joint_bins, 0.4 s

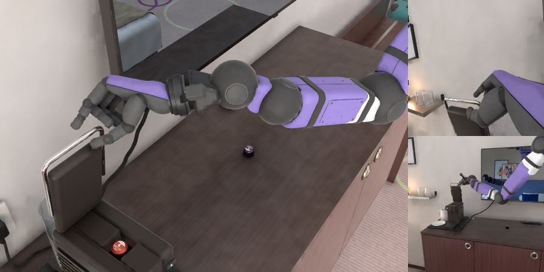R joints 25 32 85 27 -34 37, 642 -405 1326, 82 -23 -52, 1 -91 42, 10, tips 15 28 122, 15 69 123, 7 36 87, -8 31 79, -18 32 70. Torso joints 518. Camera 953 51 1779, -60 -45 -66, -60 80 0

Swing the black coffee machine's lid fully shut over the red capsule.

120 123 133 137 134 117 4 128 130 128 128 127 129 128 128 128 128 128 128 128 128 128 128
